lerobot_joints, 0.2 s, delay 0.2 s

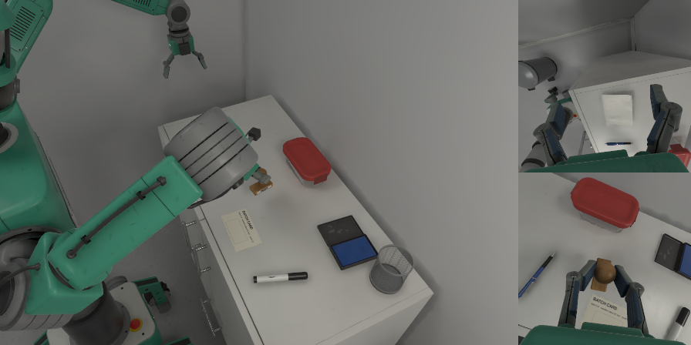R joints 129 14 40 114 -116 -44 109, 565 -125 940, 61 2 -79, 4 -100 0, 27. L joints 133 22 14 79 -29 -59 -89, 595 381 978, 0 0 -100, 99 -15 0, 116. Torso joints 282. Base. Camera 161 -704 1709, 38 56 -73, 83 -56 1
{"right_j1.pos": 128.7, "right_j2.pos": 14.0, "right_j3.pos": 39.8, "right_j4.pos": 113.6, "right_j5.pos": -115.6, "right_j6.pos": -43.8, "right_j7.pos": 108.6, "right_grip.pos": 24, "left_j1.pos": 133.5, "left_j2.pos": 21.6, "left_j3.pos": 13.8, "left_j4.pos": 78.8, "left_j5.pos": -29.0, "left_j6.pos": -59.3, "left_j7.pos": -88.8, "left_grip.pos": 100, "t1.pos": 282.1, "forward.pos": 0.0, "left.pos": 0.0, "turn_left.pos": 0.0}

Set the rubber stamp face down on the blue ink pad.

{"right_j1.pos": 132.1, "right_j2.pos": 23.0, "right_j3.pos": 32.8, "right_j4.pos": 113.4, "right_j5.pos": -114.9, "right_j6.pos": -40.3, "right_j7.pos": 102.7, "right_grip.pos": 15, "left_j1.pos": 133.4, "left_j2.pos": 21.6, "left_j3.pos": 13.8, "left_j4.pos": 78.7, "left_j5.pos": -29.0, "left_j6.pos": -59.3, "left_j7.pos": -88.9, "left_grip.pos": 100, "t1.pos": 282.1, "forward.pos": -0.1, "left.pos": 0.1, "turn_left.pos": 0.0}
